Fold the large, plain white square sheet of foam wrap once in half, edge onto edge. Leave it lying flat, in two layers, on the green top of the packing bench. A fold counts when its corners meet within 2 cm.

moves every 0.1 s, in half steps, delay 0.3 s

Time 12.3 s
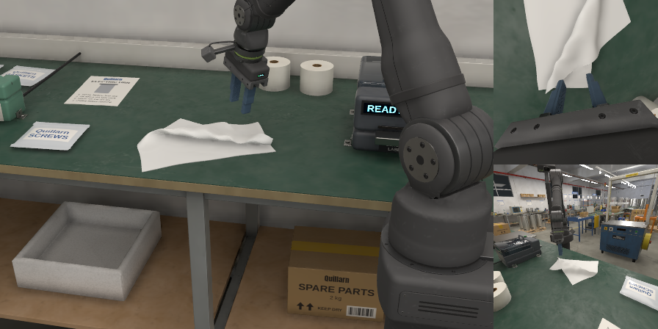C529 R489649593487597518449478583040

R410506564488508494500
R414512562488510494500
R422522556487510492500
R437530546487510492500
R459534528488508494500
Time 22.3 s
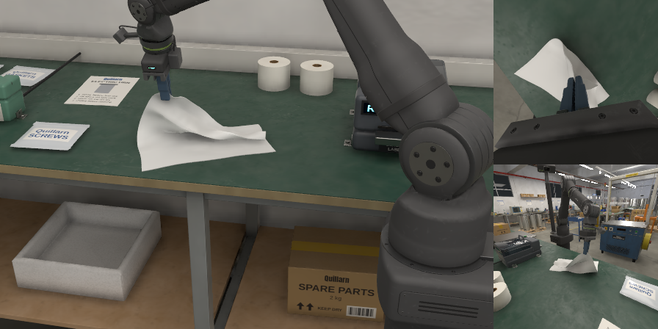C529 R452643583506595529520470593002

R500500500
hold
hold
hold
hold
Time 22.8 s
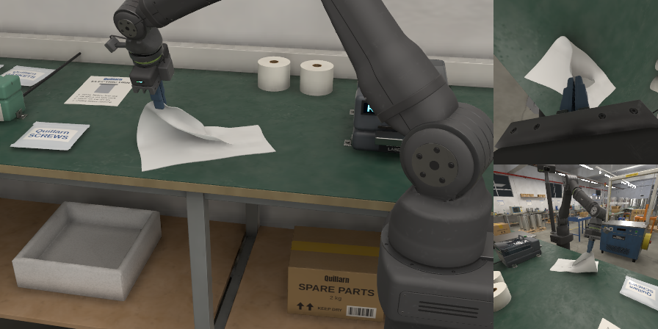C529 R450644577509594534525465590002

R495510479508508497500
R489522456514516495500
R485538443518522495500
R484552438522526492500
R482566442519524492500
R484572453514522493500
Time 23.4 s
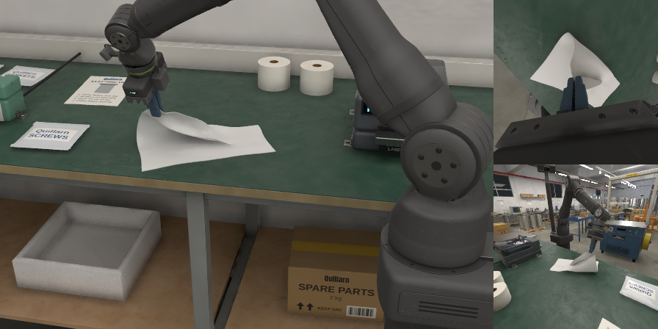C529 R449648570516590541533456584002

R491564470510516493500
R495550482505512497500
R496536491502508499500
R497524495500504500528
R499506498
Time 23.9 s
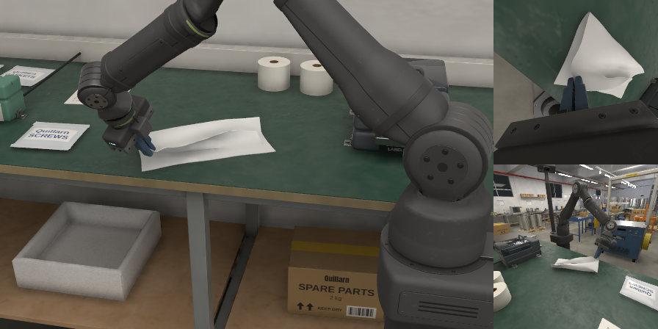C529 R445665559529583547544444570002

R500494500
R500492500
hold
hold
R500500500
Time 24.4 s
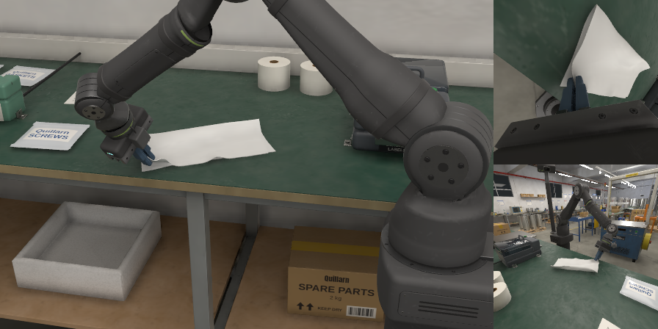C529 R445667558530583547545444570025

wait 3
R497486495
R492474488498500501492
R489468484490500507500
R490472485482500512483
R490476490476500514500
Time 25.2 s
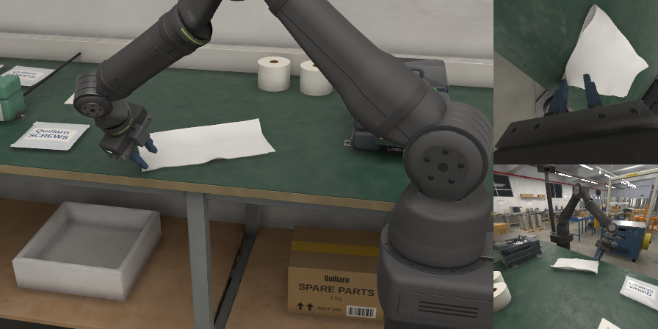C529 R444664557530583546545445570030

R491480494472500516494
R496486501472500516500
R498492504472500519495
R497498507474500518500
R499502506472500516500
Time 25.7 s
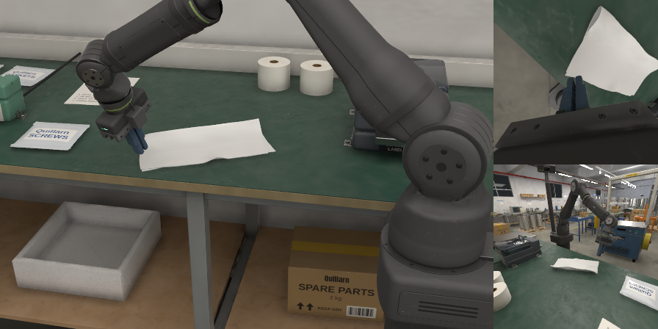C529 R442658555518595527551468580003

R498508504472500516500
R498512501475500517500
R497510499485500510500
hold
R500500500
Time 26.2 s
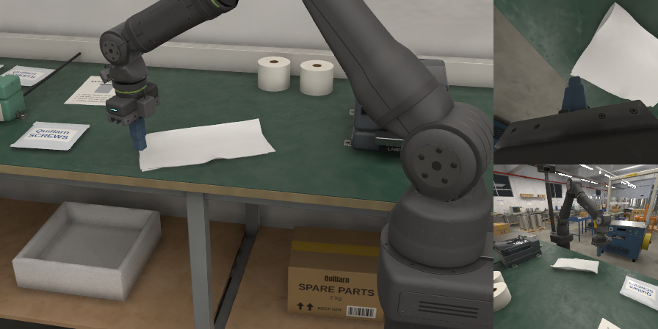C529 R441659556501600502554497584000

hold
R506498501
R523490509
R546482517
R573480525
R593484533
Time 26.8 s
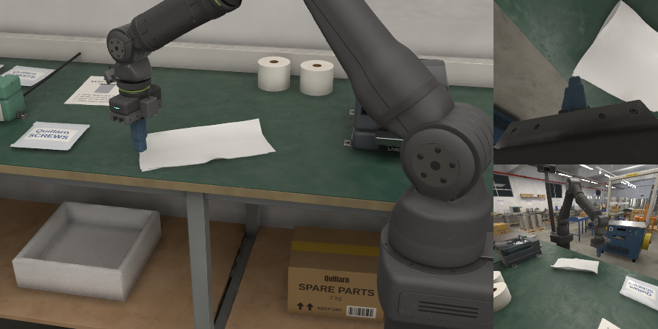C529 R442659556500600500554500584000

R601490537
R603498536
R603502536
R600508536
R603516536
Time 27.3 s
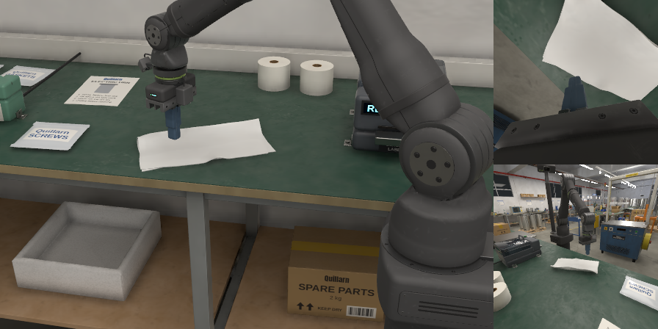C529 R465656564500600501554500584000

R599524534
R588534532
R574544527
R551546518
R528540510
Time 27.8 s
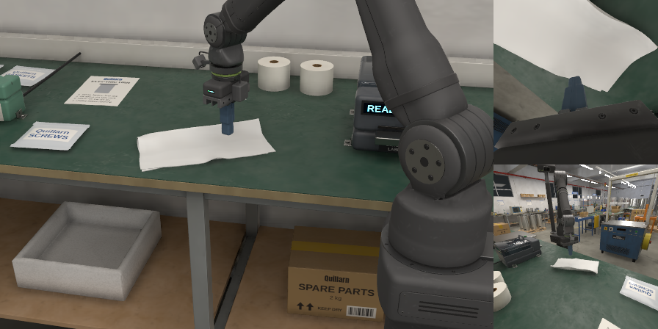C529 R492660573500600500554500584000

R512530504
R507522503
R507512507
R511504512
R513504515
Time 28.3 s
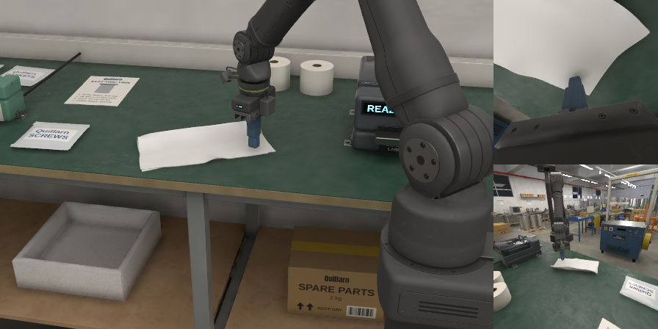C529 R502670577500600500554500584000

R512506514
hold
hold
hold
hold
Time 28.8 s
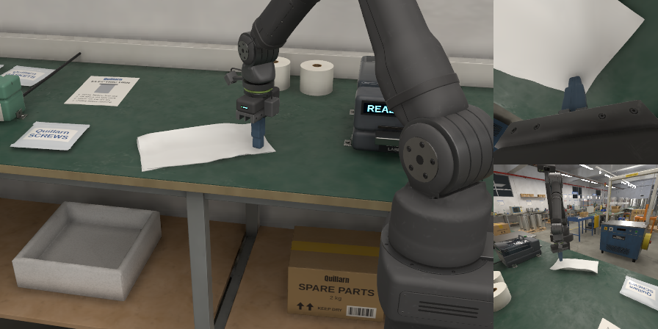C529 R504670579500600500554500584000

hold
R503494501
R503482501500500500511
R499466496
R498452487500500500527
R498440470
R498434451500500500516
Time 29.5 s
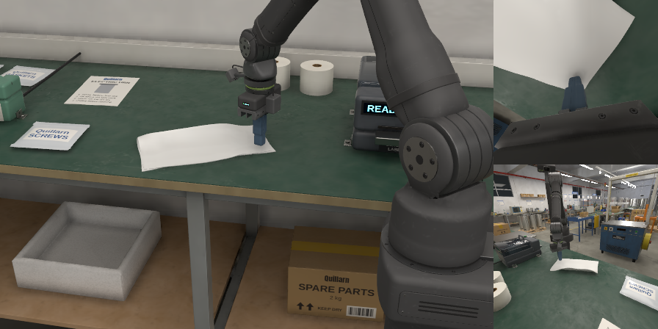C529 R505667579500600500554500584003

R496434437
R495440429499500498515
R493446427
R495448426498500501504
R495450426
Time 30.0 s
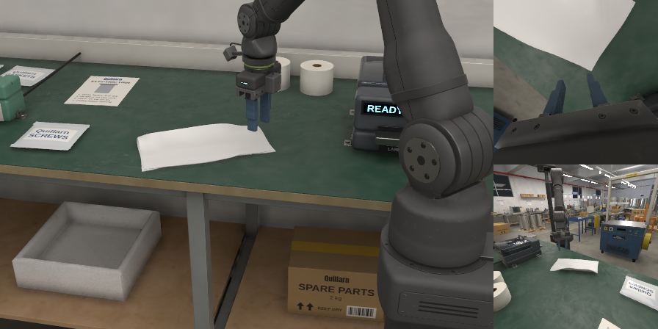C529 R504650565500600501554500584056

R496452430
R497458446
R500464464
R499480481
hold
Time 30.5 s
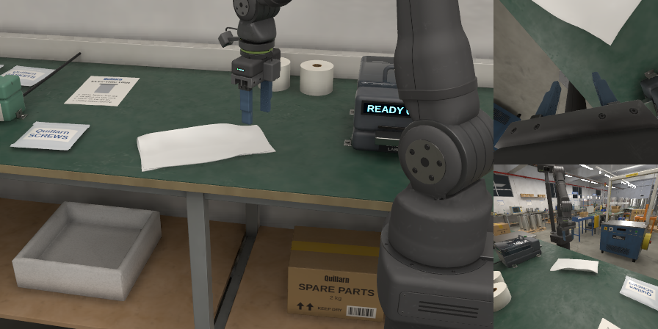C529 R502636547499600500554500584060

hold
R500500500
R497500502500502500504
R484500519500506500500
R467504537500512500512
R452510554500518500500
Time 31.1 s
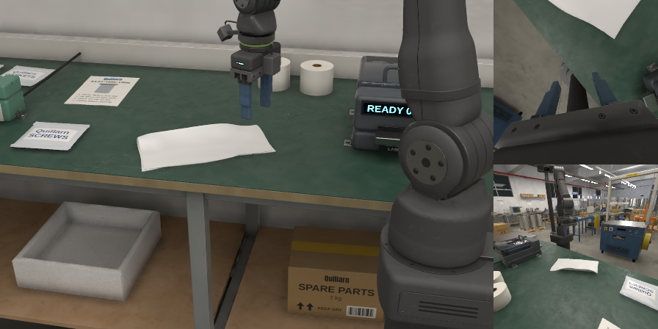C529 R502634545499600500555500584060

R442514567500522500508
R438520572500524500500
R437526570500524500507
R437532570500522500500
R437536570500522500508
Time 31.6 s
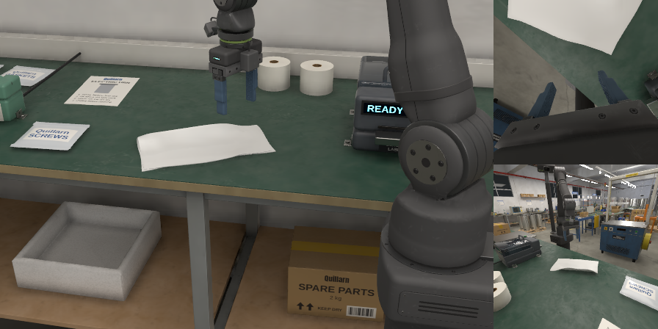C529 R489637559500600500568500573080

R440540568501524502500
R442544564503524501505
R444550563503526501500
R447554561501528502500
R454558553501528502500
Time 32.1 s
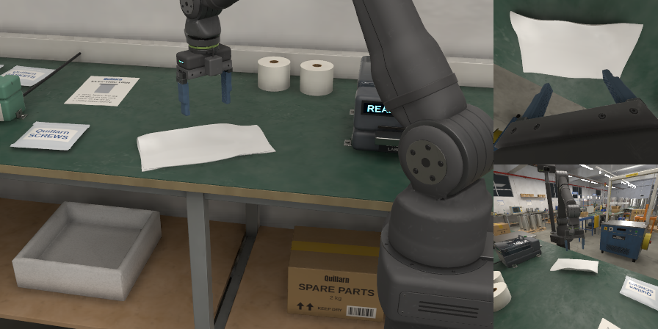C529 R472647579500600500583500556100

R465554541500526500500
R477548530500524500500
R489538520501518502500
R493532515501510502500
R495530513
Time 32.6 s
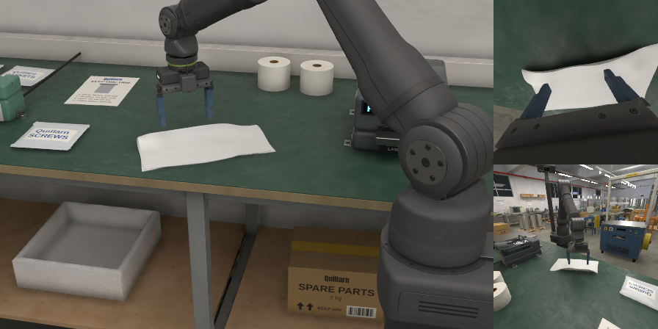C529 R462662592501600499594500533100

R495526511
R497524507
R498520501
R500510500
R500504500
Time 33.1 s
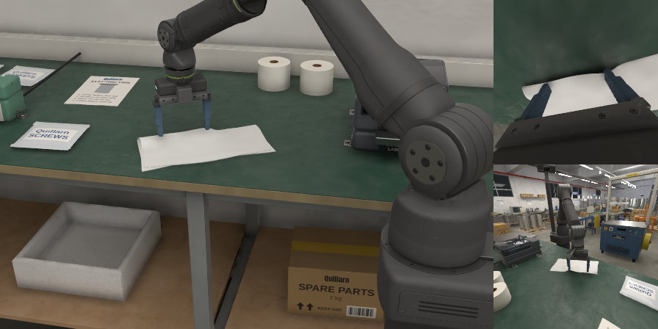C529 R460669595500600500596500529100

hold
hold
R500484500
R502468499
R504448495
R509434489
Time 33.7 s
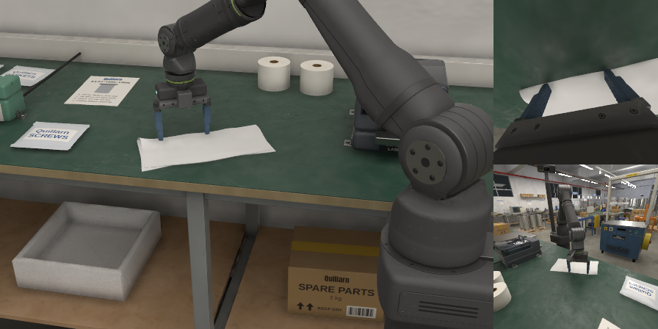C529 R460670595500600500596500529100

R520420476
R532416461
R543420449
R549426440
R550434434
